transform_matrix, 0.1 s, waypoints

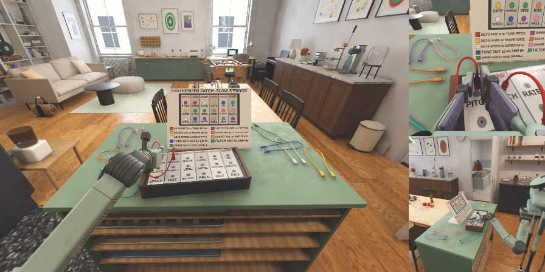R 780 164 99, 89 -8 -44, -9 -100 0, 11. Base. Head -1 31. Camera 246 -2 490, 86 -2 -51, -2 -100 0
matrix: 0.442 -0.086 0.893 0.780 -0.040 -0.996 -0.077 0.164 0.896 -0.002 -0.444 0.099; gripper: 0.011
base: 0.000 0.000 0.000
head: -0.023 0.541

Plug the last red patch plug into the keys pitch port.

matrix: 0.450 -0.085 0.889 0.773 -0.040 -0.996 -0.075 0.166 0.892 -0.002 -0.452 0.095; gripper: 0.000
